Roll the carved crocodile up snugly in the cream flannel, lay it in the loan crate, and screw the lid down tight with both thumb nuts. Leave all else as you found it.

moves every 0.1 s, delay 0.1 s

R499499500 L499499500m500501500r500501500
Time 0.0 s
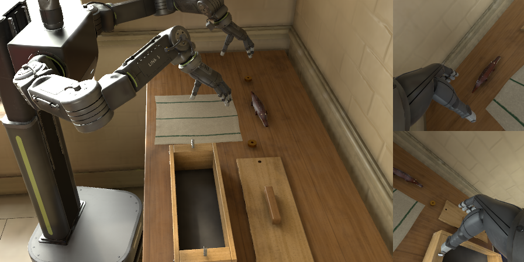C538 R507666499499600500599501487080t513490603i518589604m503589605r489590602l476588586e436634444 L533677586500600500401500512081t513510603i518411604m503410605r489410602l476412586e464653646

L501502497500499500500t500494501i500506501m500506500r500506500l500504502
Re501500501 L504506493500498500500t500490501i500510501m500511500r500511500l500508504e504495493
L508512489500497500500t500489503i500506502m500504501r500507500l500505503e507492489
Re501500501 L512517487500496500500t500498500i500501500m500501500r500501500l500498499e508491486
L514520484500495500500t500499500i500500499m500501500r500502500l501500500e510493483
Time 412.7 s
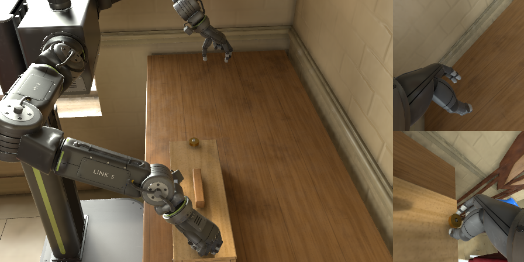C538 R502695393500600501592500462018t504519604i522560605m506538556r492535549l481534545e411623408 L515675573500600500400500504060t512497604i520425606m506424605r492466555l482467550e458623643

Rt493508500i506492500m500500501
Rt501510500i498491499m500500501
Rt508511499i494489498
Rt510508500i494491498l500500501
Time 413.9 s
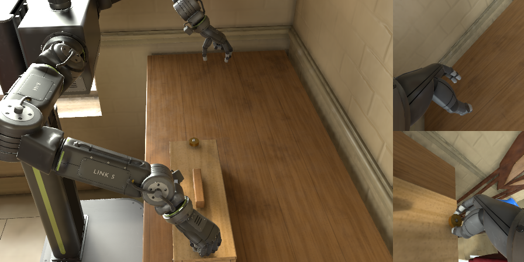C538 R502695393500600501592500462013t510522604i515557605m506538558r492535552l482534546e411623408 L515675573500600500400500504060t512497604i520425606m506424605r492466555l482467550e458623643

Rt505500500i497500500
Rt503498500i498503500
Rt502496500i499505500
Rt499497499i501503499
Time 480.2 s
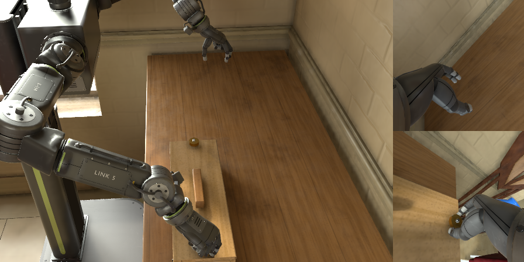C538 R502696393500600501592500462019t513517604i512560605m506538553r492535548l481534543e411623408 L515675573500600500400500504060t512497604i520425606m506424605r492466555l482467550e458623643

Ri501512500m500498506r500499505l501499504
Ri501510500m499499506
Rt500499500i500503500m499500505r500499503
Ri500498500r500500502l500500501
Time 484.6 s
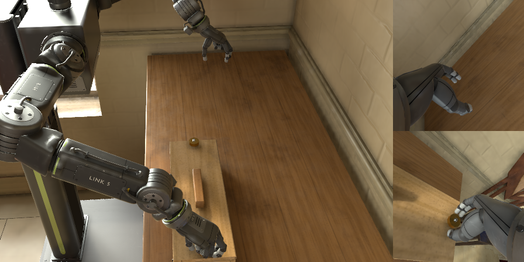C538 R502695393499600500598501478041t513512604i520566605m505567605r492534556l482533550e410623408 L515675573500600500400500504060t512497604i520425606m506424605r492466555l482467550e458623643

hold
R500499501t500506500i500494500m500495500
R501499502t500512500i500489500m500489500
Rt500509500i500491500
Rt500506499i500498500m500497499r500500499l500500499
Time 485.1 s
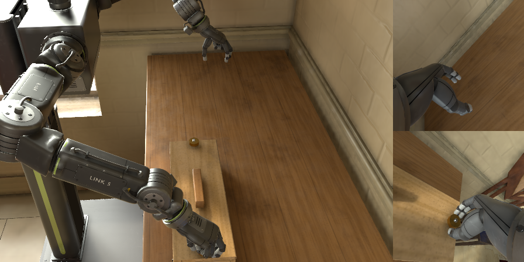C538 R502695393499600500598501478026t513519605i520558605m505558606r492534556l482533550e411623408 L515675573500600500400500504060t512497604i520425606m506424605r492466555l482467550e458623643

Rt501514497i499496499m500496498r500500497l500500498
Rt502522493i499492497m500493496
Rt503522493i499491497m500492497l501500498
R500498501t503523492i499488497m500491497r500500498l501500498
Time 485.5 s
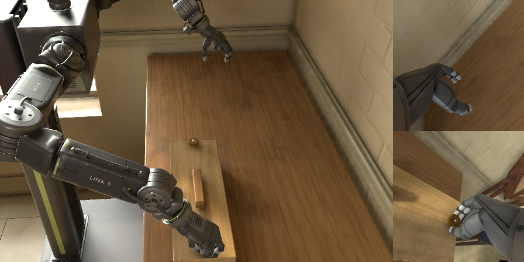C538 R502695393499600500598501478021t511522604i520557605m506555604r492534552l483533547e411623408 L515675573500600500400500504060t512497604i520425606m506424605r492466555l482467550e458623643

Rr500500498
Rm499491497r500500498l500500498
Rt504523492i498489497r500500498l500500498
Rr500500498
hold
R500498501500501500500t505523492r500500498l500501498
R500498501500503500500
R500498502500505500500
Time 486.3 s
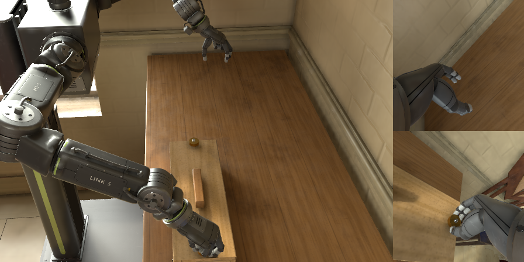C538 R502695393499600500598501478021t511522604i520557605m505555604r492534549l482534544e411623408 L515675573500600500400500504060t512497604i520425606m506424605r492466555l482467550e458623643

R500498502500506499500
R500498502500507499500r499501499l500501499
R500498501500507500500
R499498501500507500500
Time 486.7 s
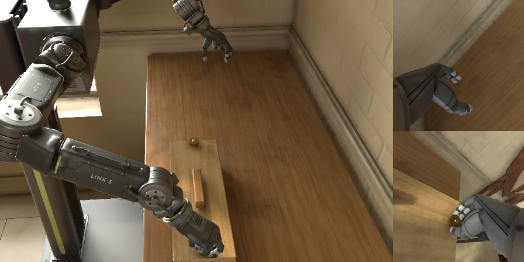C538 R502695393499600500596501472021t510522604i520556605m505555604r492534548l482535543e411623408 L515675573500600500400500504060t512497604i520425606m506424605r492466555l482467550e458623643

R499498501500507500500
R499499501499507500500t508523492r500501499
R499499501499507500500
R499499501500507500500
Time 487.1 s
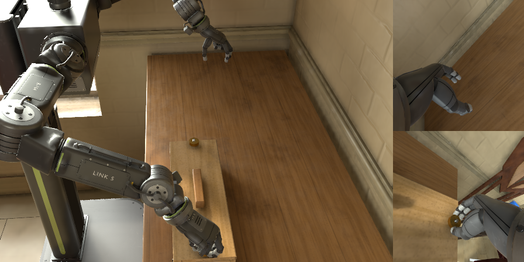C538 R502695393499600500594501465021t509522604i520556605m505556604r491535547l482535543e411623408 L515675573500600500400500504060t512497604i520425606m506424605r492466555l482467550e458623643

R499499501500507500500t510522493i498490497r500501500
R499499501500506500500
R499499501500505500500
R499499501500504500500
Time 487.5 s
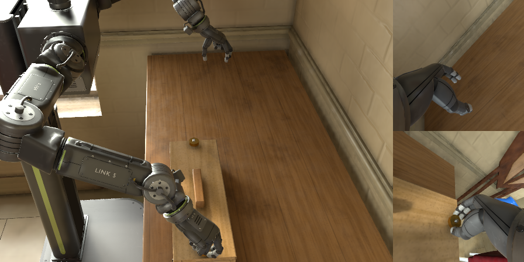C538 R502695393499600500591501459022t510522604i521556605m505556605r491536547l482535543e411623408 L515675573500600500400500504060t512497604i520425606m506424605r492466555l482467550e458623643

R499499501500503500500
R499499501500503500500
R499499501500503500500
R499499500500504500500t509523492
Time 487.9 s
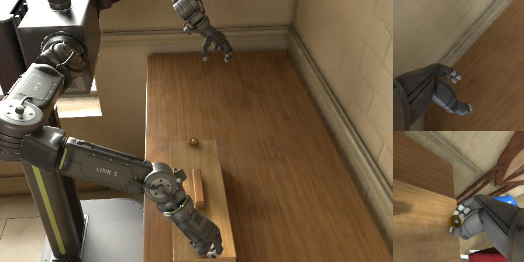C538 R502695393499600500590501456022t511522604i521556605m505556605r491536547l482535543e411623408 L515675573500600500400500504060t512497604i520425606m506424605r492466555l482467550e458623643

R499499500500506500500
R499498500500507500500
R499498500500507500500
R499498500500506500500
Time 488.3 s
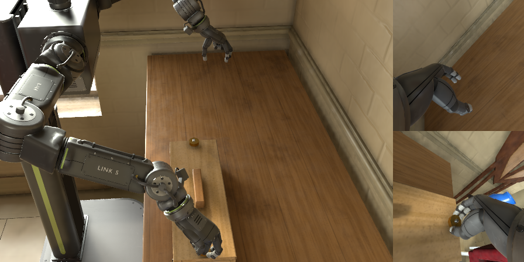C538 R502695393499600500587501450021t511522604i521556605m505556605r491536547l482535543e412623408 L515675573500600500400500504060t512497604i520425606m506424605r492466555l482467550e458623643

hold
R500498500499504500500
hold
R500498501500503499500
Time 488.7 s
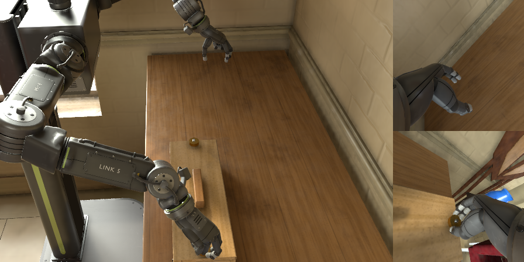C538 R502695393499600500585501447021t511522604i521556605m505555604r491536547l482535543e412623408 L515675573500600500400500504060t512497604i520425606m506424605r492466555l482467550e458623643

R499498501500503499500t510523492i497489497
R500498501500504500500
R500498502500506500500m500494498
R500498502500507500500
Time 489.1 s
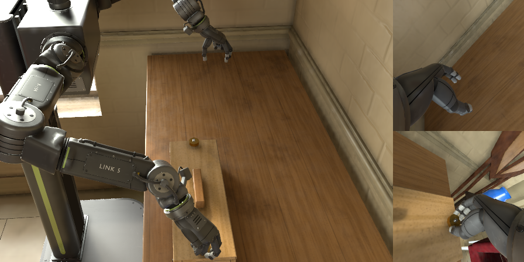C538 R502695393499600500583501444020t513522604i520557605m505553604r491536547l482535543e412624408 L515674573500600500400500504060t512497604i520425606m506424605r492466555l482467550e458623643

R500499502500507500500
R500499502500507500500t508521493
R500499502500507500500t508520493m500495498
R500499502500507500500i498489497
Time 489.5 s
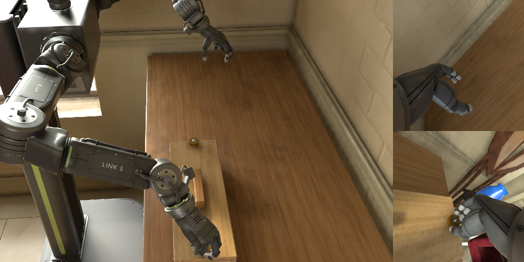C538 R502695393499600500578501437020t512523604i520557605m505554604r491536547l482535543e413624408 L514675573500600500400500504060t512497604i520425606m506424605r492466555l482467550e458623643

R500498502500507500500
R500498502500507500500
R500498502500507500500
R500498502500507500500
